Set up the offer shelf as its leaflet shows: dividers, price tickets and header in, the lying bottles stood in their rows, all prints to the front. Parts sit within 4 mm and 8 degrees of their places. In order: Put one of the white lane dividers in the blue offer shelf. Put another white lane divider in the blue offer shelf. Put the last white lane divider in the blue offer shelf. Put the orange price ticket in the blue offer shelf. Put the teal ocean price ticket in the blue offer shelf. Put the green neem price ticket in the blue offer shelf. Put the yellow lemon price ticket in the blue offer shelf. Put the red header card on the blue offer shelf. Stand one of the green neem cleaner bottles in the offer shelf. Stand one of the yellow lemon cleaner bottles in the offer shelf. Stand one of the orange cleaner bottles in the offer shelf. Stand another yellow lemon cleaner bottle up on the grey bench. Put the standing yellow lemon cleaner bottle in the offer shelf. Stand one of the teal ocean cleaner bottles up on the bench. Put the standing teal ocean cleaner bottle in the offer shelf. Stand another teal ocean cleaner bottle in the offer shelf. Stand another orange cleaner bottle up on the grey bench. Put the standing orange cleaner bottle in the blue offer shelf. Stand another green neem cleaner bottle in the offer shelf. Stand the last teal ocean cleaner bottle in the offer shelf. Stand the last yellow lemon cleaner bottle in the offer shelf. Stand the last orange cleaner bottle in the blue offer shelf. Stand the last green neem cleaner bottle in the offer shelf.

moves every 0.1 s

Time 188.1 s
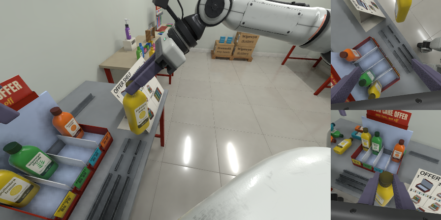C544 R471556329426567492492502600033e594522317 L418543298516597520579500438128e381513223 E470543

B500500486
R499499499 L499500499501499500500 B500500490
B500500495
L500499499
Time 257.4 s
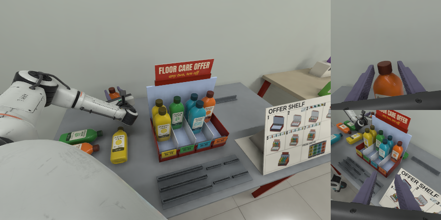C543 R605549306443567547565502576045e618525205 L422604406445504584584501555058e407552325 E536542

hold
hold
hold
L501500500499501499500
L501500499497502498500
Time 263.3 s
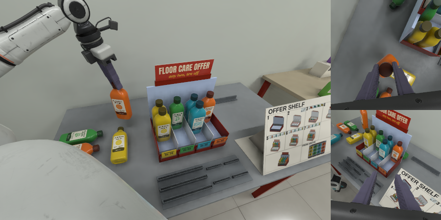C543 R605549306443567547565502576045e618525205 L449575365513598516573501432032e386538309 E536542

L528491454
L529491454499502500500
L531492455499502499500
L534494456
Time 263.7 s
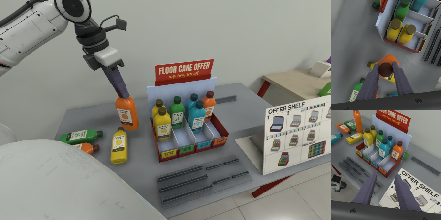C543 R605549306443567547565502576045e618525205 L461572346514598515570501429032e387537310 E536542

Re499500500 L536496457e515490516
L537498458499499500500
L539498461499497500500
L542500467499496500500
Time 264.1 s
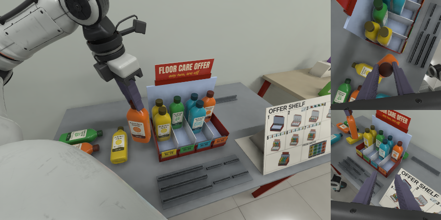C543 R605549306443567547565502576045e618525205 L477571328514598516572501430032e397531319 E536542

L546500483499494499500
L551500498499493499500e549480525
L553499508500493499500
L553498512500492499500
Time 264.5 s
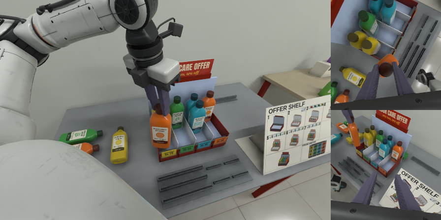C543 R605549306443567547566502576045e618525205 L498571325512598516578501437032e417523330 E536542

L552499514500491499500
L552499515501491500500
L552499514501490499500e551490504
L552499513500489499500
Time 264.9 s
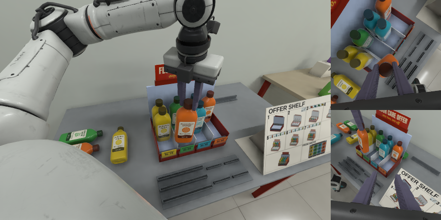C543 R605549306443567547566502576045e618525205 L520571331509598518586501449032e441519334 E536542

L552498515500489499500
L552498515501489499500
L552498515501489499500
L551498515501490499500e550496487
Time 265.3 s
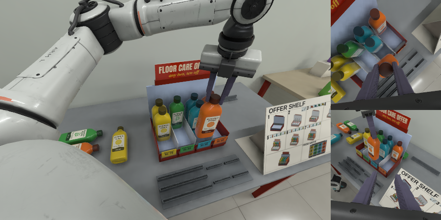C543 R605548306443567547566502576045e618524205 L542571337506598519593501464032e464517331 E536542

L550499517501494499500
L546499521501497499500
L529500528
L510501536
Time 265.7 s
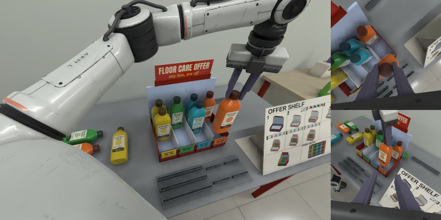C543 R605550306443567548566502576045e617525205 L560572346505598519595501470032e483519324 E536542

L496501537
L491501531
L492500525
L494500519
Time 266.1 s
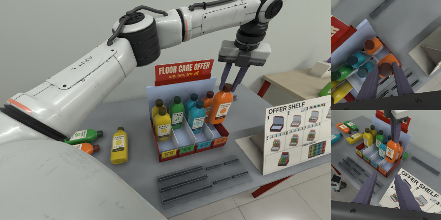C543 R605549306443567548566502576045e618525205 L558574360506598519595500470032e483521325 E536542

L495499512
L497498507
hold
L500498500
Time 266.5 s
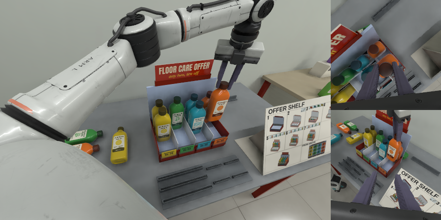C543 R605549306443567548565502576045e618525205 L557574363506598519595500470032e483522325 E536542

hold
L499498500
hold
hold
L500502502
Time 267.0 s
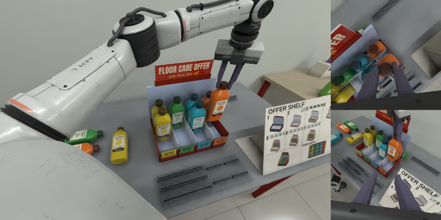C543 R605549306443567547565502576045e618525205 L557574364506598519595500470032e483522325 E536542

L500507504501500500500e498501500
L499517505
L498525505
L499531503
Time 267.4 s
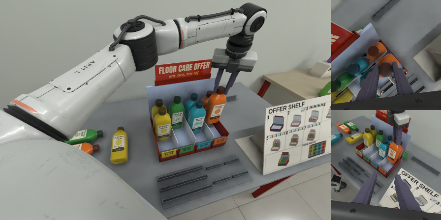C543 R605549306443567547565502576045e618525205 L557583366506598520595500470032e482525326 E536542

L500530501
L499525500
L499518500
L500511499
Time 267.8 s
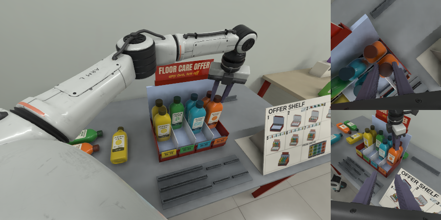C543 R605549306443567547565502576045e618525205 L557594366506598520595501470032e481531328 E536542

L500506498
L500502499
hold
hold
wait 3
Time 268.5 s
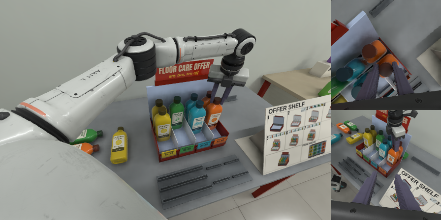C543 R605549306443567547565502576045e618525205 L557596366506598520595501470032e481532328 E536542

L500497499
hold
hold
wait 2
L500499500e499497499
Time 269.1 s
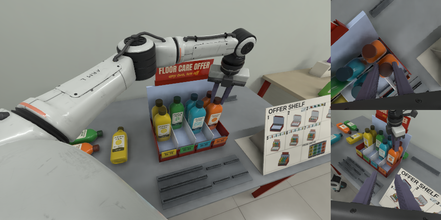C543 R605549306443567547565502576045e618525205 L557595366506598520595501470032e481532328 E536542

L499501500
L500502500
L500501500
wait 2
L500501500500500500514
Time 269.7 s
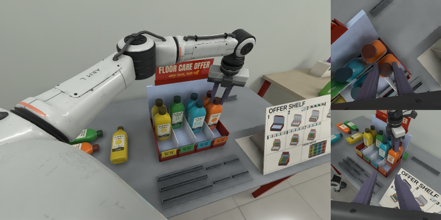C543 R605548306443567548565502576045e618525205 L557596366506598520595501470032e481531328 E536542

L500501500500500500512
hold
hold
hold
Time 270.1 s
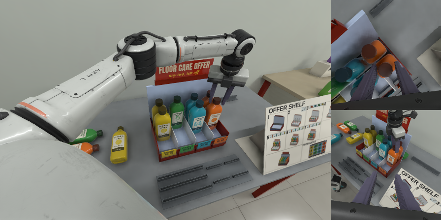C543 R605548306443567548565502576045e618525205 L557596366506598520595501470044e481531328 E536542

hold
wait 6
L499495500
L498489498
L498478496
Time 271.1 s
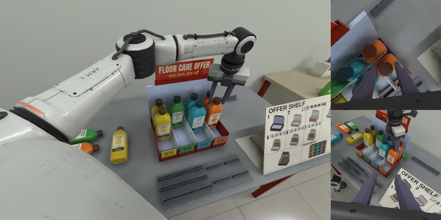C543 R605548306443567548565502576045e618525205 L556594366506598520595501470044e481530328 E536542

L495469493499500499500
L484469491498497498500
L469475491496492497500e463485512
L459483492495490496500
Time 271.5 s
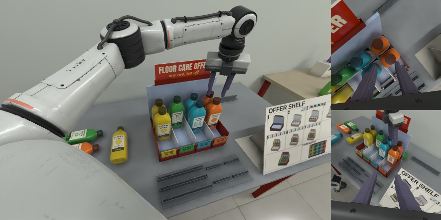C543 R605549306443567548565502576045e618525205 L549582363508598518597497475044e471524331 E536542

L454490492494489495500
L452493491493488495500
L452493491493488495500
L453493491494488495500
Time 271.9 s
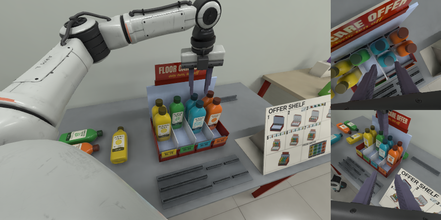C543 R605549306443567548565502576045e618525205 L529578359514598512599487492044e447524336 E536542

L453493492494488495500e447502497
L452492492493488495500
L452492491493488495500
L452493491493488495500
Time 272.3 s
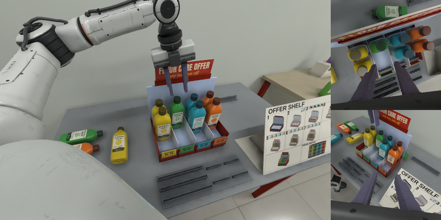C543 R605549306443567548565502576045e618525205 L509574355520598507597479511044e424527333 E536542

L452492492493488495500
L453491492493488495500
L453492493493488495500
L453494497493489495500
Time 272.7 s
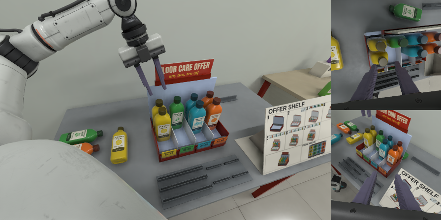C543 R605549306443567548565502576045e618525205 L488571352528596502591473531044e403532324 E536542

L455497504492489494500
L462502517491491494500
L470507530490493493500
L477510539491495493500
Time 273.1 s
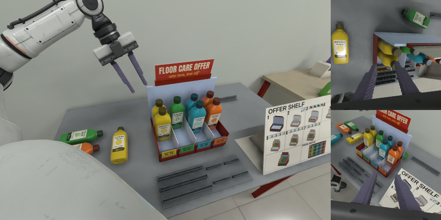C543 R605549306443567548565502576045e618525205 L472571359538592494583469547044e393536316 E536542

L482512542492496493500
L485513542492497493500
L487515542492496493500
L495522540493492493500e521499516
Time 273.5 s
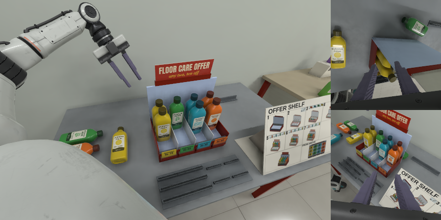C543 R605549306443567548566502576045e618525205 L464576377549586484576467556044e399536321 E536542

L505528537494488493500
L516532531496486494500
L523535525498484495500
L526536521499483495500
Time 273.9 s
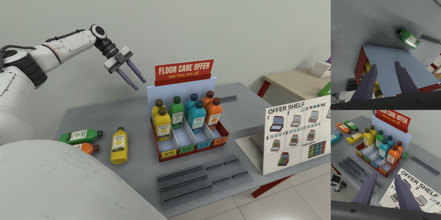C543 R605549306443567548566502576045e618525205 L469590390560579489560465572044e406539326 E536542

L526536519498483495500
L527536518498482495500
L527536518498482495500
L526535518498483495500
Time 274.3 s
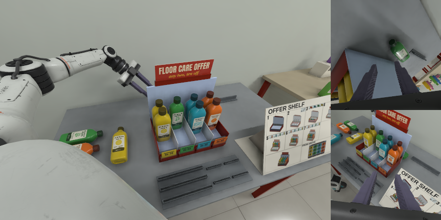C543 R605549306443567548565502576045e618525205 L480606399567574502537464586044e408545327 E536542

L527536519498483495500e511512504
L530537517499484495500
L531536515499486496500
L529532510499489496500
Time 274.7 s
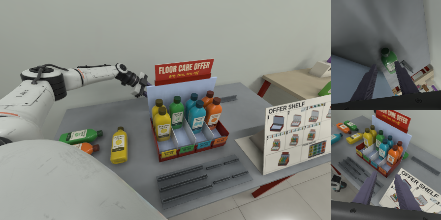C543 R605549306443567548565502576045e618525205 L492621406570570516514465593044e414552330 E536542

L526527506499491497500
L521522505499493498500
L517517504500495499500
L511512503
